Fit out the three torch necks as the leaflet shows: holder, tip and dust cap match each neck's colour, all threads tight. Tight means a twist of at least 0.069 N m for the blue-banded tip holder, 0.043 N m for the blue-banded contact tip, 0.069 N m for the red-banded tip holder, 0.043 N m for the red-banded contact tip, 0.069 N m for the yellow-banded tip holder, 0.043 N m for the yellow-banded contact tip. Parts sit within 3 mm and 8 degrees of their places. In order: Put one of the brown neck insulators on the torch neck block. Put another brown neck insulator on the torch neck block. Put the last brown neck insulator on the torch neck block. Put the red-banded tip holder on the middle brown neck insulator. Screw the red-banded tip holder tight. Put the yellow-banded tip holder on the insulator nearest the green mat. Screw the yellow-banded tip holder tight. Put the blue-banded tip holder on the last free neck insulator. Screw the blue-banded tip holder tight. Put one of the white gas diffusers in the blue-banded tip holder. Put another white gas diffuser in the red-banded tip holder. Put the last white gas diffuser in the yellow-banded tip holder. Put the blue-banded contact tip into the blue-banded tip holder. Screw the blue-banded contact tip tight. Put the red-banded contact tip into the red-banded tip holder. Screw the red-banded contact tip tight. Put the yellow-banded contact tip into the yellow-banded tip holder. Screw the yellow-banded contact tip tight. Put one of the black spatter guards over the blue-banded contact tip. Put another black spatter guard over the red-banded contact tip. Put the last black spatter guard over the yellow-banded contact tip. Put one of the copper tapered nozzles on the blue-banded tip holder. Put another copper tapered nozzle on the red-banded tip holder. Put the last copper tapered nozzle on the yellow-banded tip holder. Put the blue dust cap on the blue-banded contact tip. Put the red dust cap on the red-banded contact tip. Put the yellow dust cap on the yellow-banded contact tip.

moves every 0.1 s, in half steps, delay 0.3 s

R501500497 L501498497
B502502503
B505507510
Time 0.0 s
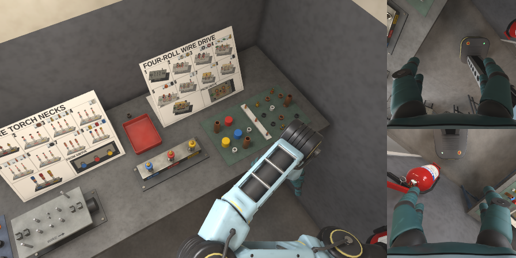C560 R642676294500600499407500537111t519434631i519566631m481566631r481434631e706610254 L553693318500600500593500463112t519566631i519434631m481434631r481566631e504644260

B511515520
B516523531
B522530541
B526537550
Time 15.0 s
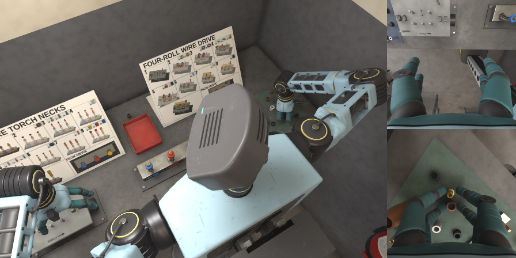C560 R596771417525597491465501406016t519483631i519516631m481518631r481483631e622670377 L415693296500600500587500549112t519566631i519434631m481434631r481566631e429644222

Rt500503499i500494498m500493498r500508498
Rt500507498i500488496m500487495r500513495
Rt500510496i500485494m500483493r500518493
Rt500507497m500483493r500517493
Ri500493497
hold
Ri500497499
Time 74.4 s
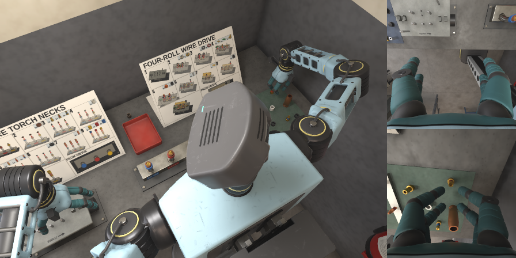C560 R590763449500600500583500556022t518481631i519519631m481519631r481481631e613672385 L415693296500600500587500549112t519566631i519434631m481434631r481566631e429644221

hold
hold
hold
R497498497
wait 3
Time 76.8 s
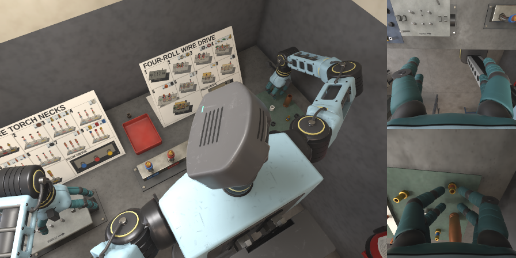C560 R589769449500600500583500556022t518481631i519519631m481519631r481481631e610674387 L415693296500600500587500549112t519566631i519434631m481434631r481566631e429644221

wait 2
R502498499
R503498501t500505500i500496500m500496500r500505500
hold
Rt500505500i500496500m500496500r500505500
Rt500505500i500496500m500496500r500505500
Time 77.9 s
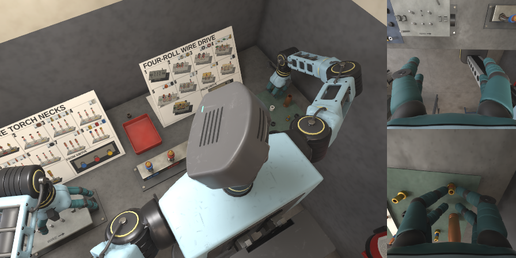C560 R590769450500600500583500556009t518488631i519514631m481514631r481487631e610675387 L415693296500600500587500549112t519566631i519434631m481434631r481566631e429644221

Rm500496501r500505500
Rm500496501r500504500
Rm500496500
Rt500504499i500495499m500496498r500504498
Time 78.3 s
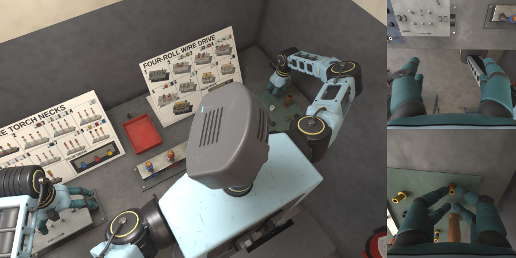C560 R589769450500600501583500556009t518489631i519514631m481509631r481493631e610675387 L415693296500600500587500549112t519566631i519434631m481434631r481566631e429644221

Rt500509496i500486495m500488493r500513493
Rt500514493i500479490m500481488r500520488
Rt500514493i500478489m500479488r500521488
Ri500478489
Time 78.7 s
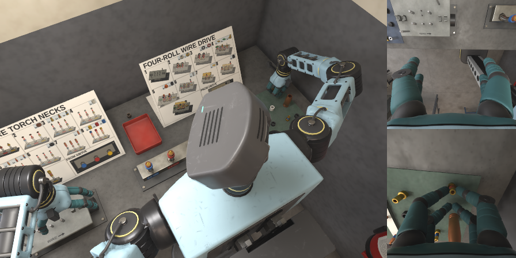C560 R590769450500600501583500556006t518491631i519513631m481507631r481495631e610675387 L415693296500600500587500549112t519566631i519434631m481434631r481566631e429644221

hold
Rr500520488
hold
R501496497
R501492497
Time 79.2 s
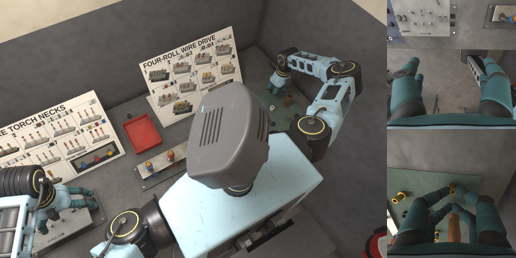C560 R590769450500600501583500556005t518491630i519513631m481506630r481496630e610675387 L415693296500600500587500549112t519566631i519434631m481434631r481566631e429644221

R501482497
R501468497
R500450500500492500500
R499432498500476500500
R499416498500462500500
R498400496500452500500
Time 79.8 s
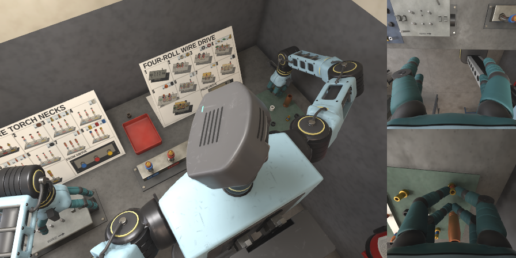C560 R590766450500600501583500556005t518491630i519513631m481506630r481496630e612673386 L415693296500600500587500549112t519566631i519434631m481434631r481566631e429644221

R485398487500448500500
R466406471497448499500
R440424454497448499500
R422446442497448499500
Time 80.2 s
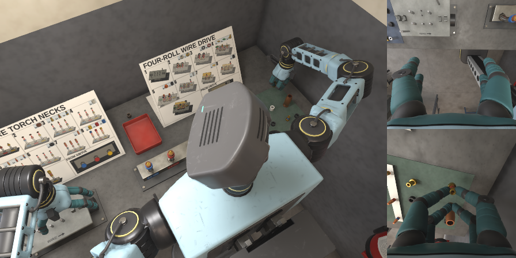C560 R589753450500600501570499572005t518491630i519513631m481506630r481496630e617669382 L415693296500600500587500549112t519566631i519434631m481434631r481566631e429644221

R412464434498448501500
R408476429498448501500
R405482428498448501500
R408484429498448501500
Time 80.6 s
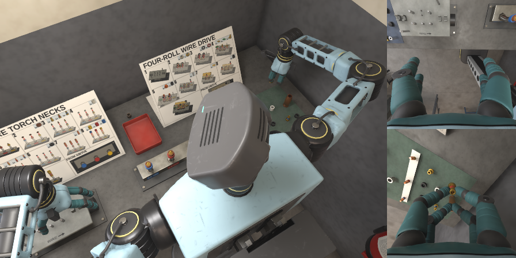C560 R578741442500600501543499590005t518491630i519513631m481506630r481496630e620667380 L415693296500600500587500549112t519566631i519434631m481434631r481566631e429644221

R408482429498448501500
R408480431498448501500e483492521
R408480429498448501500e476490524
R407480427498448501500
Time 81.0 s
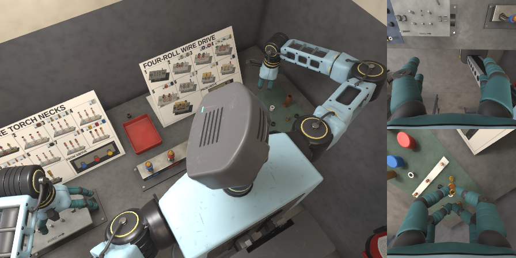C560 R565738432500600500519499598005t518491630i519513631m481506630r481496630e619667380 L415693296500600500587500549112t519566631i519434631m481434631r481566631e429644221

R406482426498446501500
R406482426498448501500t500511495i500480491m500482491r500518490
R405484428498448501500t500510496i500482492m500484492r500516491
R406484430500448500500t500509497i500484493m500486493r500514493e442494543
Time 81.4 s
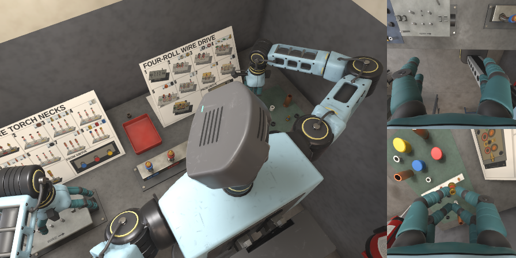C560 R550735421500600500490500600005t518491630i519513631m481506630r481496630e615666385 L415693296500600500587500549112t519566631i519434631m481434631r481566631e429643221

R406486430500448500500t500507497i500487494m500488494r500512494e438492543
R408486429500448500500t500509496i500485493m500486493r500514493e431490541
R409486428498448501500t500508496i500487494m500488494r500512493e426492539
R409484428498448501500t500509496i500485493m500486493r500514492e418492536
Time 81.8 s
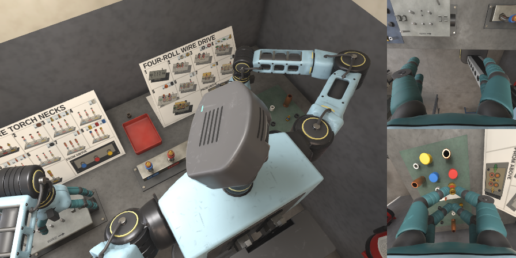C560 R535733410501600500462500592005t518491631i519512631m481506630r481496630e606665391 L415693296500600500587500549112t519566631i519434631m481434631r481566631e429644221

R410484430499448503500t500508497i500487494m500488494r500512494
R409484433499448503500t500509496i500485493m500486493r500514493
R409484433499448503500t500511495i500483492m500484491r500517491
R408486431498448501500t500509496i500485493m500486493r500515492
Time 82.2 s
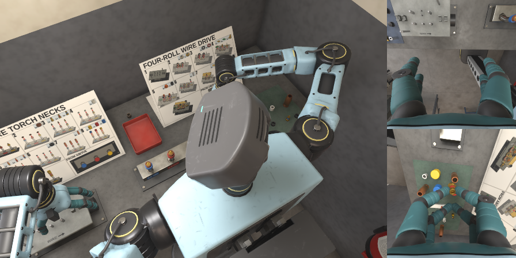C560 R518730397501600500434501575005t518491631i519512630m481506630r481495630e593664397 L415693296500600500587500549112t519566631i519434631m481434631r481566631e429644221

R408490429498448501500t500508497i500487495m500488495r500512494
R408496429500448500500t500509496i500485493m500486493r500514492
R407498427501448502500t500511495i500483492m500484491r500517491
R406502426499448503500t500512495i500481491m500482490r500519490e388498493
